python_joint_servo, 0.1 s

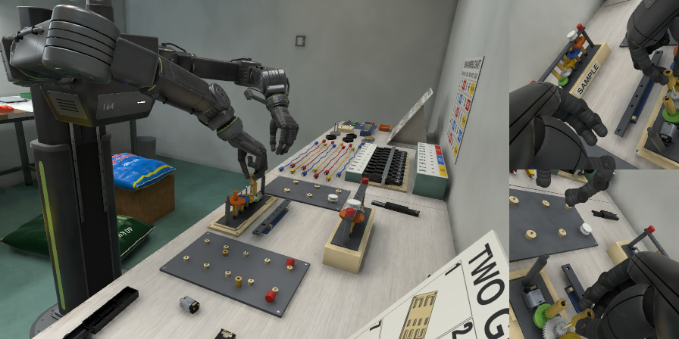R joints 100 24 -113 110 -128 52 -103, 502 23 98, 1 3 -100, 88 47 3, 4, tips 13 31 105, 20 48 106, 5 47 105, -9 35 50, -18 34 45. L joints 82 57 -85 112 76 -53 28, 517 148 137, -8 -11 -99, -84 54 0, 18, tips 13 -24 104, 20 -55 106, 5 -55 105, -8 -34 55, -18 -33 50. Torso joints 659. Base. Camera 829 -677 377, -39 86 -33, 90 43 6
right.servo_j([1.738, 0.410, -1.974, 1.912, -2.236, 0.900, -1.802])
right.gripper.move(0.004)
right.move_thumb(0.013, 0.031, 0.105)
right.move_index(0.020, 0.048, 0.106)
right.move_middle(0.005, 0.047, 0.105)
right.move_ring(-0.009, 0.035, 0.050)
right.move_little(-0.018, 0.034, 0.045)
left.servo_j([1.432, 0.994, -1.485, 1.952, 1.332, -0.927, 0.480])
left.gripper.move(0.018)
left.move_thumb(0.013, -0.024, 0.104)
left.move_index(0.020, -0.055, 0.106)
left.move_middle(0.005, -0.055, 0.105)
left.move_ring(-0.008, -0.034, 0.055)
left.move_little(-0.018, -0.033, 0.050)
torso.move(0.659)
base.move(0.000, 0.000, 0.000)

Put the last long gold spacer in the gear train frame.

right.servo_j([1.726, 0.408, -1.978, 1.912, -2.254, 0.900, -1.792])
right.gripper.move(0.000)
right.move_thumb(0.014, 0.037, 0.103)
right.move_index(0.020, 0.045, 0.104)
right.move_middle(0.005, 0.044, 0.104)
right.move_ring(-0.009, 0.035, 0.049)
right.move_little(-0.018, 0.034, 0.046)
